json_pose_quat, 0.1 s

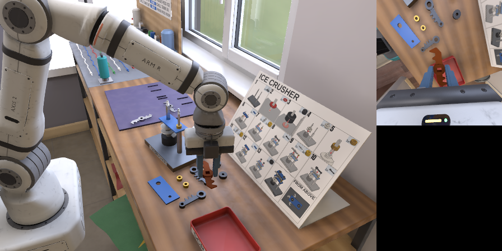R 503 -196 151, 1 0 -100, 96 -27 1, 27. Camera 266 -694 643, 29 79 -54, 94 -35 0
{"arm": {"position": [0.503, -0.196, 0.151], "rotation": [0.001, 0.798, 0.603, 0.003], "gripper": 0.027}}

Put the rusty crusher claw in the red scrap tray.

{"arm": {"position": [0.504, -0.241, 0.122], "rotation": [0.005, 0.753, 0.658, 0.001], "gripper": 0.000}}
